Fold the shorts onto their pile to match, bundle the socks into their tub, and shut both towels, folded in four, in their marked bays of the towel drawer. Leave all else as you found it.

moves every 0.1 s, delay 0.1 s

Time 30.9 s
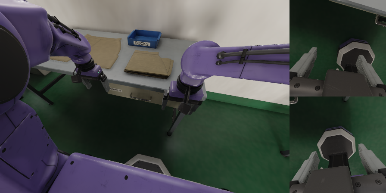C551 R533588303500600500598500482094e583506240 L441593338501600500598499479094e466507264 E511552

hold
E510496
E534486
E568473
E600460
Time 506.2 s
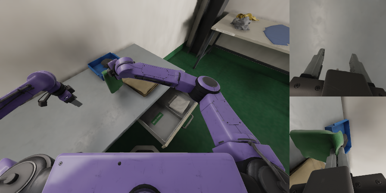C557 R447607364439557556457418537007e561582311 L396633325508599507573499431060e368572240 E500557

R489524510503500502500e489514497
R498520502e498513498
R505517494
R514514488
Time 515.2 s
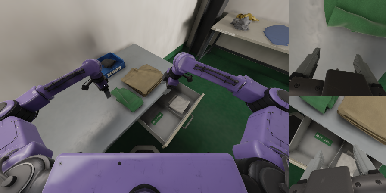C557 R531624344476597509499490600070e614576292 L434638345496600494573498432080e384582281 E500557

L504505519504487499488
L505507526506482498500
L505508529507480498495
L505507530507479497500e510507510
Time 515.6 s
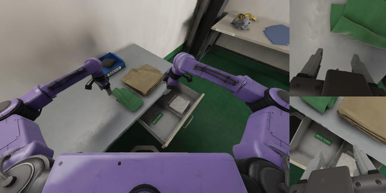C557 R531624344476597509499490600070e614576292 L435640352499600498583500445063e386583284 E500557

L506507530507479497494
L506506530507479497500
L506505530507479498494
L505505529508479498500
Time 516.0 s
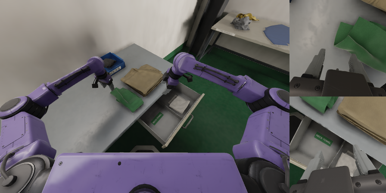C557 R531624344476597509499490600070e614576292 L436642362501600506594501466051e390585288 E500557

L505505529508479498494
L505505529508480498500e512506509
L505505529508480498495
L506506529507479498500
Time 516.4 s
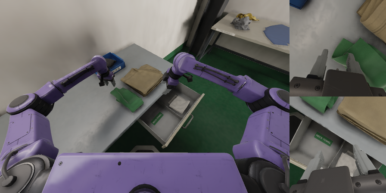C557 R531624344476597509499490600070e614576292 L438644372501599514599501489040e394586292 E500557

L505506527507480498500
L504504519505486498500
L502502511
L500500504502497500500
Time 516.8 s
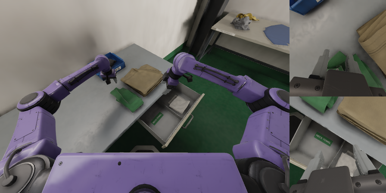C557 R531624344476597509499490600070e614576292 L439645378500598520600499507040e398587294 E500557

hold
hold
hold
L503511497500498500503
L504522495500495500496e502511498
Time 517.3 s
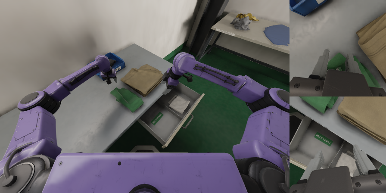C557 R531624344476597509499490600070e614576292 L439645379499598521600499508040e398587295 E500557

L506530493500494500500
L505530493500493500497
L504525495500493500500
R500500500 L503521496500493500500
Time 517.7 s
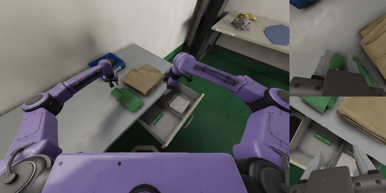C557 R531624344476597509499490600070e614576292 L441655377498598520599499515035e400591294 E500557

L502517497
L502515497
L501513497
L501510498
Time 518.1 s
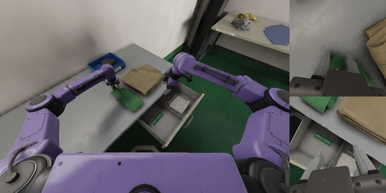C557 R531625344476597509499490600070e614576292 L441660376497598520598499520035e400592294 E500557

hold
hold
hold
hold
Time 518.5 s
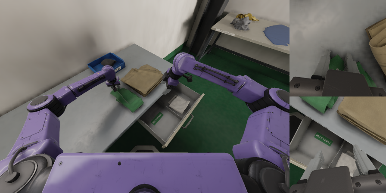C557 R531624344476597509499490600070e614576292 L442662376497598521598499520035e400593295 E500557

L500503500500500500490
L500503500500500500490
L500503500500500500490
L499503500500500500490
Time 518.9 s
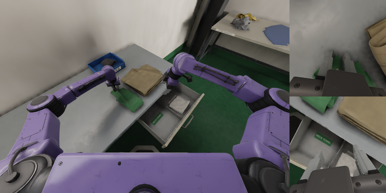C557 R531624344476597509499490600070e614576292 L442662376497598521598499520015e400593295 E500557

hold
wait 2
L499503500499500500492
L499503500499500500492
hold
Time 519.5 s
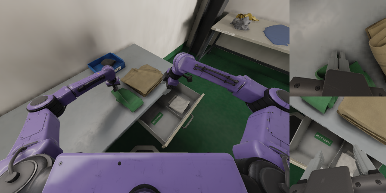C557 R531624344476597509499490600070e614576292 L442662376497598520598499520006e400593295 E500557

L499503500500500500500
hold
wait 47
L498497497e497502497
L497491494
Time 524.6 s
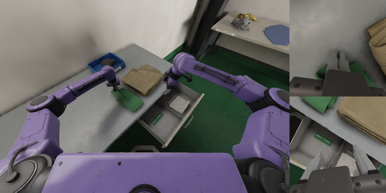C557 R531624344476597509499490600070e614576292 L442662376497598521598499520006e400593294 E500557

L496484492500500500495
L496479491
L497475490
L497474490
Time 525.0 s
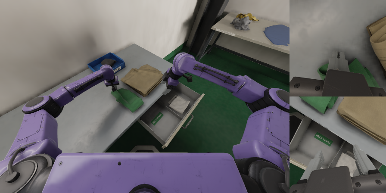C557 R531625344476597509499490600070e614576292 L441657373497598521598499520003e397590292 E500557

L498472490501501501500
L498470490503501501500e486489491
L500468488505502501500e485491489
L501465486506502500500e484491487
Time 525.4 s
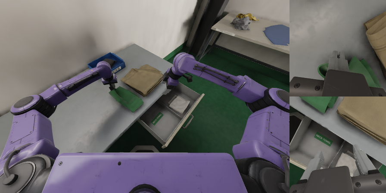C557 R531625344476597509499490600070e614576292 L440647369497597523598499519003e392587289 E500557

L504463485506502500500
L506461484506502500500
L507458483506502501500
L507455482507502501500
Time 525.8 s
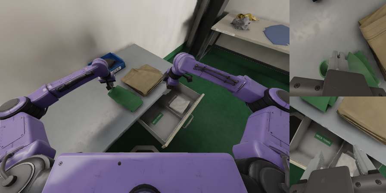C557 R531625344476597509499490600070e614576292 L441635365497595530599498517003e387582285 E500557

L508453481507502501500e489484490
L510451479506502500500e491486491
L512449478506502500500e492485492
L513450479506502501500e496484496
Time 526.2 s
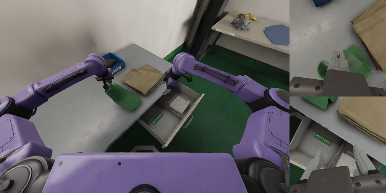C557 R531624344476597509499490600070e614576292 L444619358497593538599497514003e384577282 E500557

L510463485504502501500
hold
hold
hold
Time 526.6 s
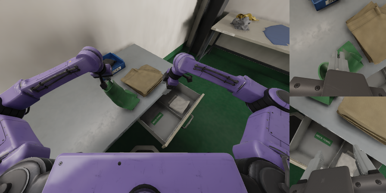C557 R531625344476597509499490600070e613576292 L447608353497591542599497512003e383574281 E500557

hold
hold
hold
hold
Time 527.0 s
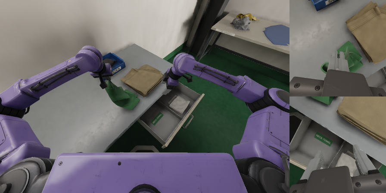C557 R531625344476597509499490600070e614576292 L447608353497591542599497512003e383574281 E500557

B500500505
B500500513
B500500525
B500500536
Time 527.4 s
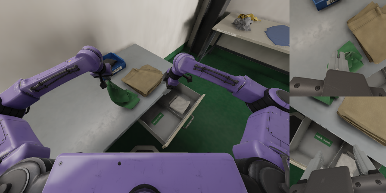C557 R531625344476597509499490600070e613576293 L447608353497591542599498512003e382574280 E500557

R498500500 L498500499 B500500546
B500500554
B500500561
R499499500 L499499499 B500500568
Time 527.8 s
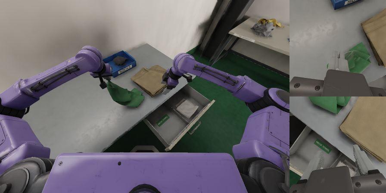C557 R531625344476597509499490600070e612576295 L447608353497591542599497512003e381574278 E500557

B500500574
B500500579
L499500499500499500500 B500500581
R499500500 B500500582
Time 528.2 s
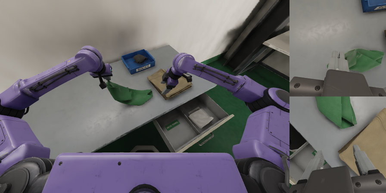C557 R531625344476597509499490600070e611576295 L447608353497591542599497512003e381574277 E500557

B500500582
B500500581
R500500499 B500500578
B500500574
